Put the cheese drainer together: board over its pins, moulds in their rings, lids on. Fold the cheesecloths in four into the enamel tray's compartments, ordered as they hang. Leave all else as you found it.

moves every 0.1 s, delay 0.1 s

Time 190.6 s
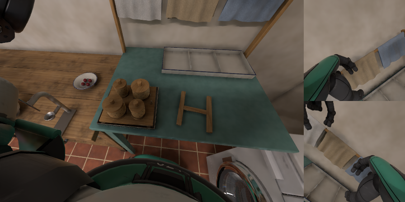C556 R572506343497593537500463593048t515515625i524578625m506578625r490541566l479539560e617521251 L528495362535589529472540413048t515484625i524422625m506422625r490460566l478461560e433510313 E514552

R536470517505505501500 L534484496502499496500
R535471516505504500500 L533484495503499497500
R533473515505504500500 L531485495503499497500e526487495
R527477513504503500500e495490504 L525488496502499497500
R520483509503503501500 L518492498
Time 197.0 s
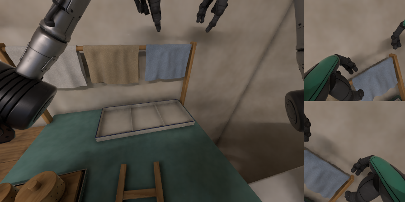C533 R548494371484588544479454586048t515515625i524578625m506578625r490541566l479539560e589533293 L504493361527584546507546412048t515484625i524422625m506422625r490460566l478461560e437524289 E494526

Le480472488
Le482472486
Le485470484
Le488472484
Le492476486
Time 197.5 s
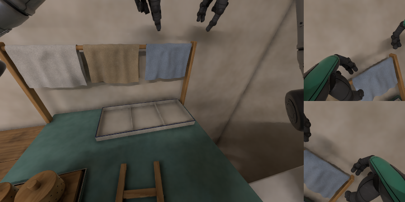C533 R548493371484588544479453586048t515515625i524578625m506578625r490541566l479539560e589533293 L504493361527584546507546412048t515484625i524422625m506422625r490460566l478461560e428510283 E494526

hold
hold
hold
hold
hold
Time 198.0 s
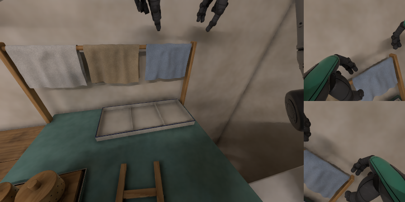C533 R548493371484588544479454586048t515515625i524578625m506578625r490541566l479539560e589533293 L504493361528584546507546411048t515484625i524422625m506422625r490460566l478461560e426504280 E494526

R500500500 L500500500
R499500502499500500500 L499501502
R499503508498500499500 L497504508499499500500
R498506516496500499500 L495507514
R496511526493500498500 L493511522498499501500
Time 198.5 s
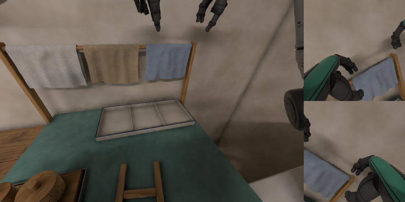C533 R548494372484589543479455587048t515515625i524578625m506578625r490541566l479539560e588532294 L504494362527585546508546411048t515484625i524422625m506422625r490460566l478461560e426504280 E494526

R495513533491501498500 L492514529497498501500
R494515538490501497500 L490517534497498501500e514505507
R494516540491501497500 L489519535497498501500e514506506
R494517536492501497500 L490519533498498501500e515507507
R495518530493501498500 L493518529498498501500
